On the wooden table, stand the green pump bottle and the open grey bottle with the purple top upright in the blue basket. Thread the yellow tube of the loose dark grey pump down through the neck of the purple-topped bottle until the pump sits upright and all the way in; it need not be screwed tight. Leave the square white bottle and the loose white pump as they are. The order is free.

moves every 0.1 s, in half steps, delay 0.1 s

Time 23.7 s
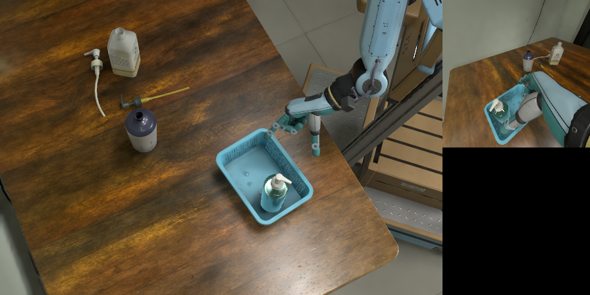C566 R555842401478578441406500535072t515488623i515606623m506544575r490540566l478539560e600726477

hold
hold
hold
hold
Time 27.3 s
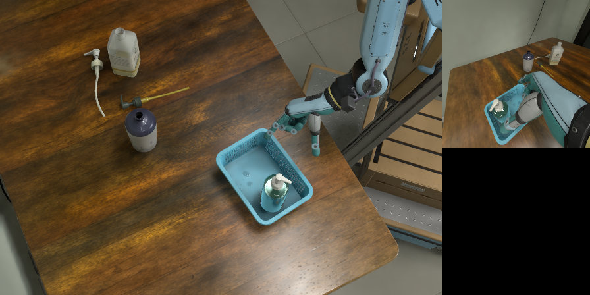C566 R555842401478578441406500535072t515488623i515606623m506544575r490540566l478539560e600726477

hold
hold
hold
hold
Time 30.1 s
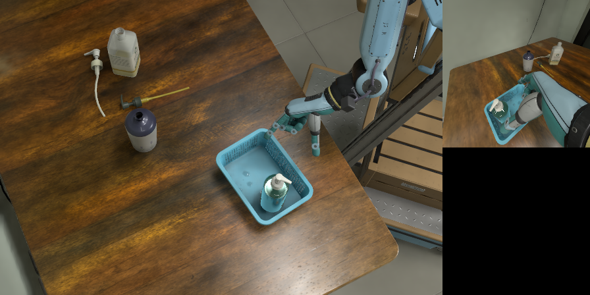C566 R555842401478578441406500535072t515488623i515606623m506544575r490540566l478539560e600726477

R460500518501490488500i500492502
R443500525503486482500t500507501i500493501
R429500531502484480500t500509501i500495500
R425500533502482477500t500509501i500496500
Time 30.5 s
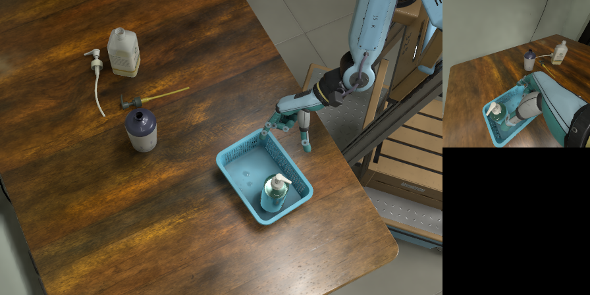C566 R549843404486579441405506531063t515492624i516597626m506544575r490540566l478539560e598725481

R422502533502482477500t500508499i500496499e485496524
R421504535503484478500t500505499i500496500e506500495
R422504537505484479500t500501499i500495500e518504471
R422504537508486479500t500503500i500494500
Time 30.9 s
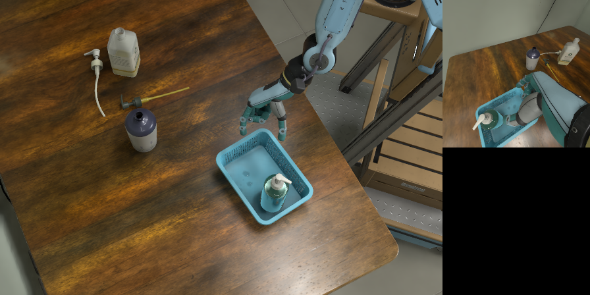C566 R536844409503581441404519521049t515504625i516592625m506544575r490540566l478539560e595724485

R409508545511486478500t500504500e496520450
R395512551515488476500t499505500i499495500e468532452
R384520562519492477500t499507500i499494500
R382524566523498477500t500509500i500494500
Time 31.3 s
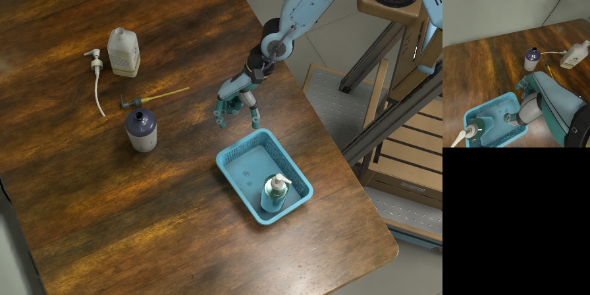C566 R521845416519582447406531514042t515507625i515585625m506544575r490540566l478539560e595727477

R384530567527506480500t500510500i500495500
R388532565528514481500t500509500i500495500
R393536561530520485500t500502500i500495500
R398538557531526488500t500502500i500495500
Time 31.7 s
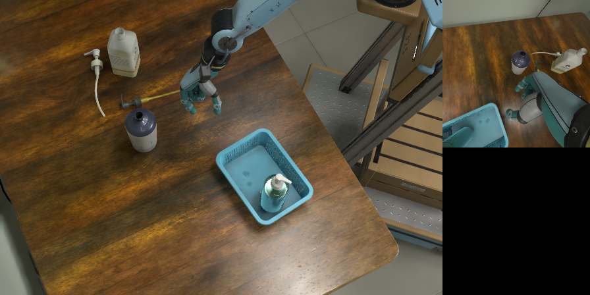C566 R504850427529586457410540519030t515516625i515579625m506544575r490540566l478539560e585737467

R404542555531530490500t501506499i501493499m500500499l500500499
R411542552530534492500t500499500i500499500l501500500e453604425
R419542548529538494500t500502500i500498500e457614423
R424542544528538495500t500499500i499501500e459624427
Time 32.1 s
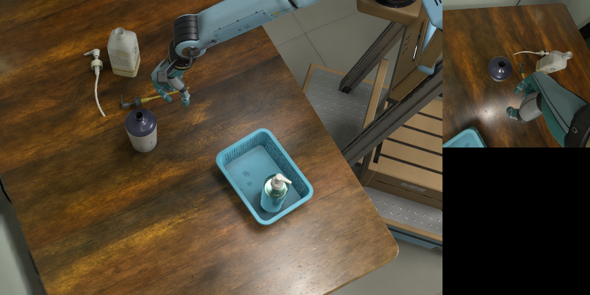C566 R486857437530590468418541540022t515521624i516573625m506544574r490540566l478539559e575753455

R429540541528540495500e458630438
R432540540527540497500e453626456
R436540538525542496500e442622478
R438540539524542497500e438624490
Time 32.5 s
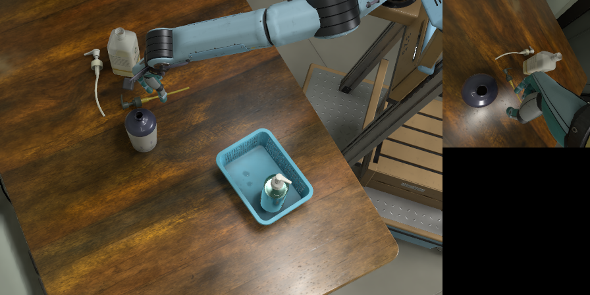C566 R471865446527594478434534567023t515521624i515573625m506544574r490540566l479539560e567774444

R442540537522542496500e434622507
R444538534520540497500
R452534530517536497500
R459528527514532498500
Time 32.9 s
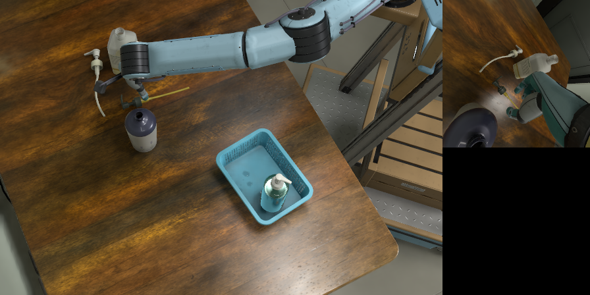C566 R460873453525596485454525585023t515521624i515573625m506544574r490540566l479539560e556795444

R472520519511524498500
R481512513507516497500
R490506507504508498500
hold
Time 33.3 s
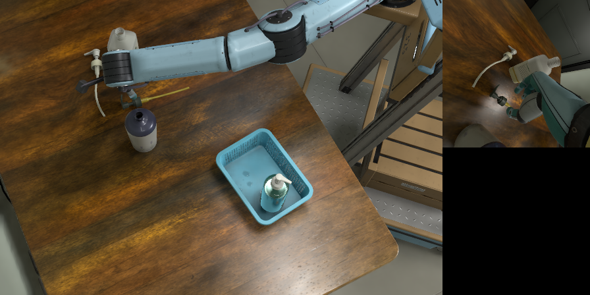C566 R454877456524596489468519593023t515521624i515573625m506544574r490540566l479539560e547806451

hold
hold
hold
R500502500
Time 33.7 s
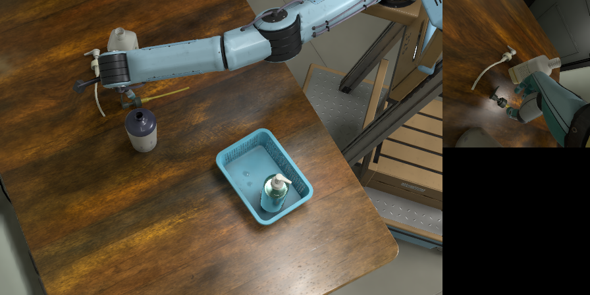C566 R453878457524596489470518594023t515521624i515573625m506544574r490540566l479539560e545808453

R498510499
R494524498t500504500i500497500l500500499
R491536496500498500500t500501500i500500501l499500500
R490546493
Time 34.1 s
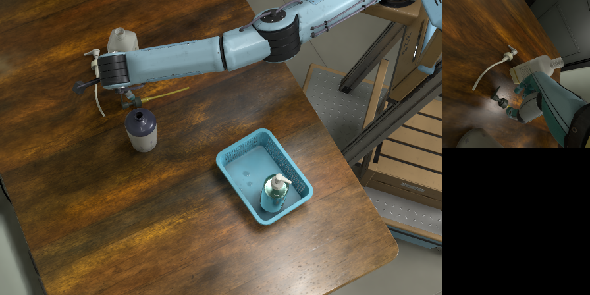C566 R452879457524596489470518594022t515521624i515573625m506544574r490540566l479539560e544809454

R490550493500496500500t500504500i500496500r500500499l500500499
R496548495t500501500i500497499m500500501r499500500l501500500
R502544494t500499500r499500500
R505536496t500503499i500495499m500500499
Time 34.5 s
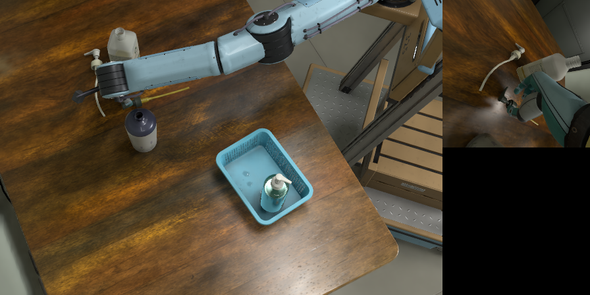C566 R451888455525596490468518593017t515525624i515571625m506544574r490540566l479539559e541816457

R507530497t500501500i500500501m501500500r501500500
R508520499t500504500i500497500m500500501r501500500
R508514499i500497501m500500501
Rt500503500i500495500
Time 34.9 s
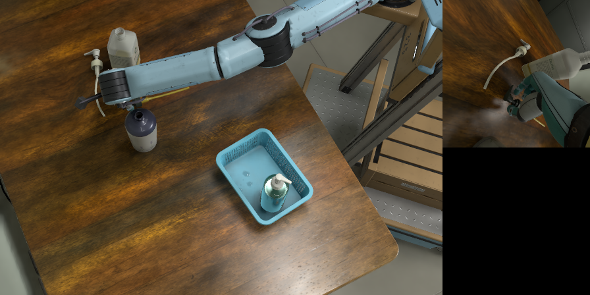C566 R451894455525596490468518593016t515526624i515569625m507543574r490540566l479539559e541820457

Rt500503500i500495500
Rt500503501
Rt500502500i500496499m500500499
Rt500499500i500499500m499500500
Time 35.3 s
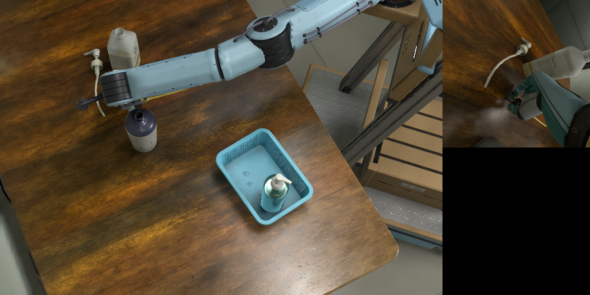C566 R452895455525596490468518593009t515529624i515564625m506543574r490540566l479539559e542820456

Rt500501500i500499500m499500500
Ri500501500m500500501
hold
hold
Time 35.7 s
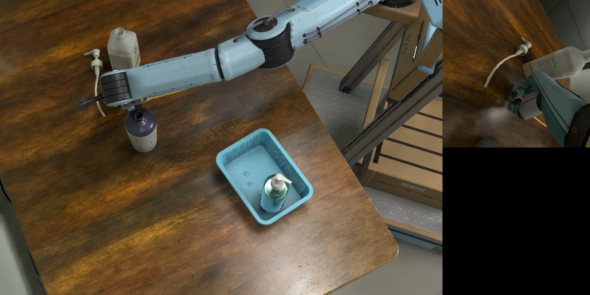C566 R452895455525596490468518593008t515530625i516562625m506543574r490540566l479539559e542820456

hold
Rt500502500i500498501
Rt500504499i500498500m500500499
Rt500502500i499500500
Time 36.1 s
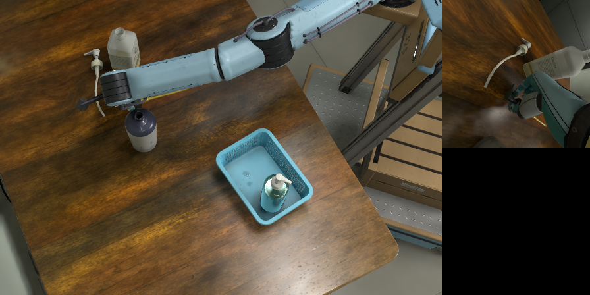C566 R452895455525596490468518593007t516531625i516563625m506543575r490540566l479539559e542820456

Ri500498500
R506496502501500498500i500499500
R509496504501500496500i500499500
R520496507503498490500
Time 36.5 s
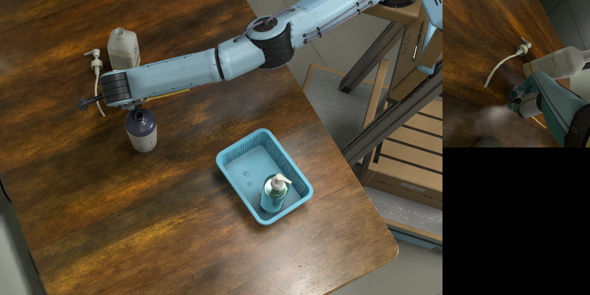C566 R452895455525596490468518593004t516533624i515561626m506544574r490540566l479539559e542820456

R532498510506496485500
R541498515507496480500
R547498516509496477500e508508489
R543498516508496479500t499504500i500497500e508512489
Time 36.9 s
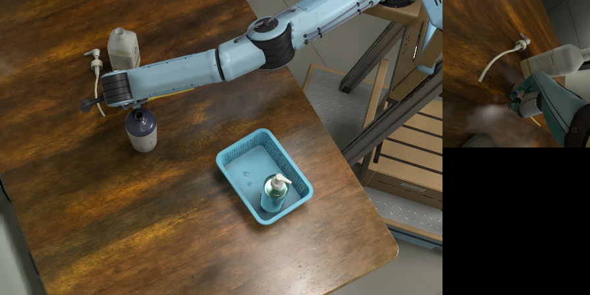C566 R457895456533594493468518593004t516533625i516560625m506543574r490540566l479539559e542820455

R533500512506496485500t500504499i501497499
R521498508503498490500t500508498i501492498m500500497r500500498l500501498
Ri501494498r500500497l500500497
Rt500504499i500496499m500500497
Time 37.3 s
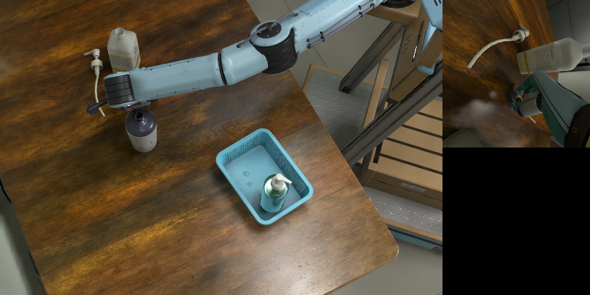C566 R462895458542591497468518593001t515535624i516559625m506543574r490540566l479539559e544821453

Rm500500497r500500497l500500498
Rm500500497l500501498
hold
Rt501504499m500500498r499501498
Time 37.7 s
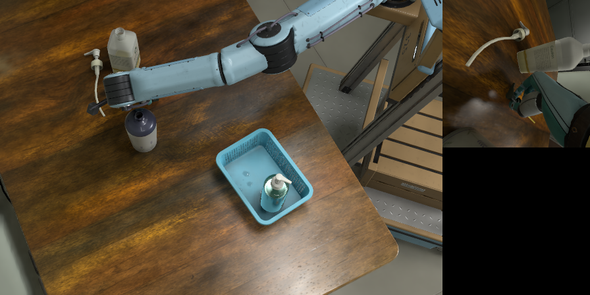C566 R463895459543590497468519593000t515536624i516557625m506544569r491540562l479539556e544821454

R503496500t501505499l500501499
hold
R503492500i500496499m500500499r500501499
R502486501i501495499l501500499
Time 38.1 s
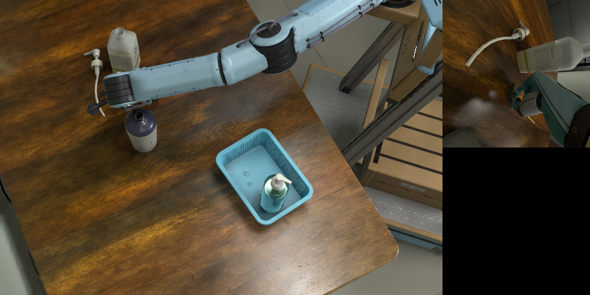C566 R463895458544590497468519593000t515536624i516558625m506544568r490541560l478541555e544821454

R503474500r500501499
R503462500t500505498i501494498m500500499
R506448495t500506498
R509438494r500500499
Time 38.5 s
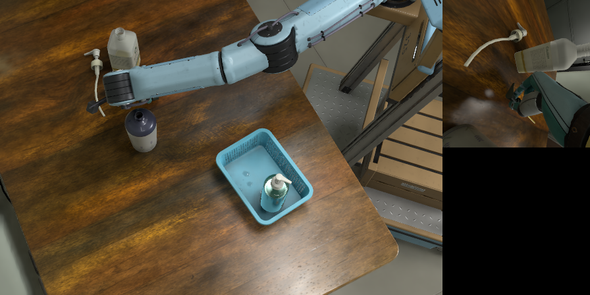C566 R463892458543590497468519593000t515536624i516557625m506544567r490542559l479541554e544819453

R511436491m500500499
R513438489l500500499
R511452488r500501499
R509464491
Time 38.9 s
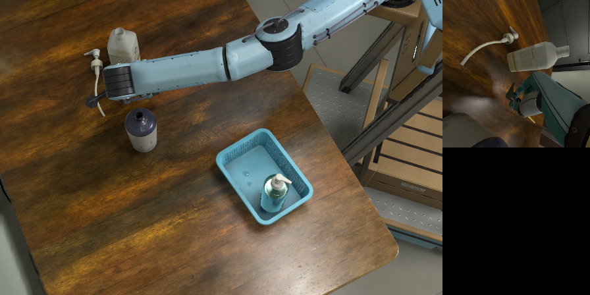C566 R465882457543590497468519593000t515536624i516557625m507544566r490541559l479541553e547813450

Rt501507498i501494498m500500499
hold
Rr500500499
R502496501
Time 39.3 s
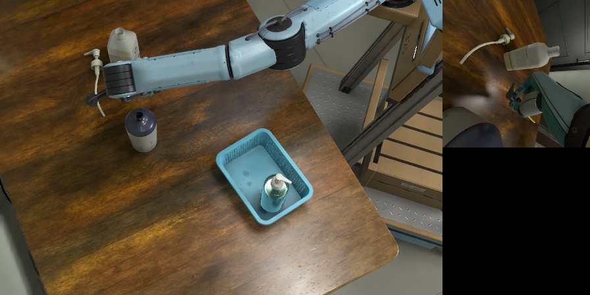C566 R466878456543590497468519593000t515537624i516557625m507544565r490542558l478541553e547810450

Ri501493498l500501499
Rm500501499
hold
Re498490503
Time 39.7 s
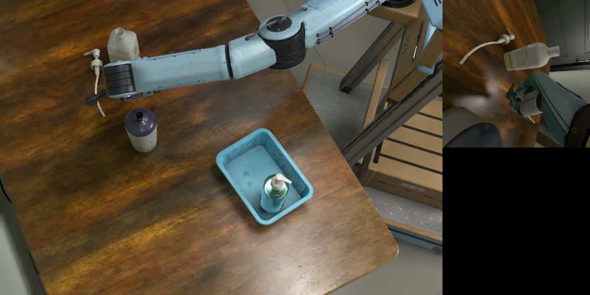C566 R466878456544590497468519593000t515537624i516557625m507544565r490542557l478541552e547810450

hold
R502494501
R499488502499500502500
R494478501495498504500
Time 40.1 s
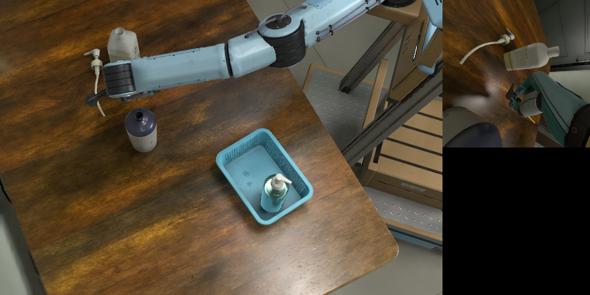C566 R466878456543590497468519593000t515537624i516557625m507545564r490542557l478542552e547809450

R489458502488498506500e497450510
R482442502481496509500
R472422502474496513500
R466412500468494517500
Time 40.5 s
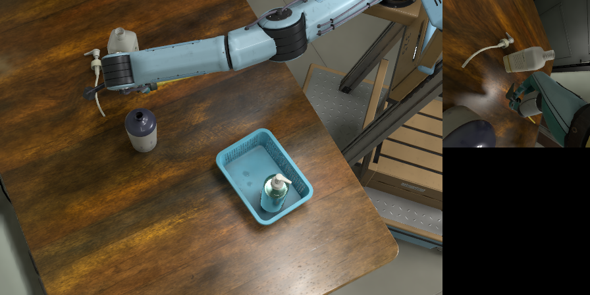C566 R464874456542591493467522592000t515537624i516557625m507545564r490542557l478542552e547802452

R460408498463494520500
R457412494462494522500
R459418493463494525500
R461422489463494528500
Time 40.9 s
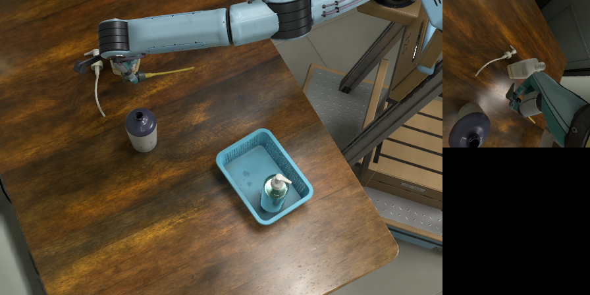C566 R456858454532591475460537584000t515537624i516557625m507545564r490542557l478542552e548788456

R463424483464496530500
R466424483464498533500
R468424480466498534500
R473422476467500536500
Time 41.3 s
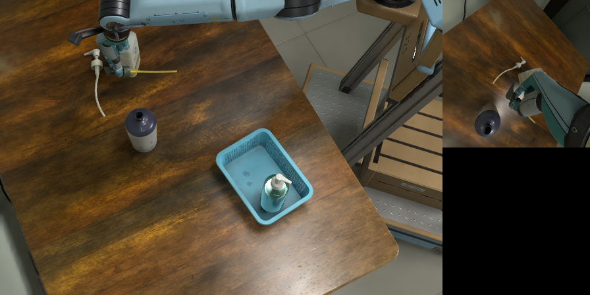C566 R448845451517588456451547573000t515537624i516557625m507545564r490542557l478542552e551776460

R477422474469500537500
R483422473471502538500
R488422472475504539500
R495422472477506540500
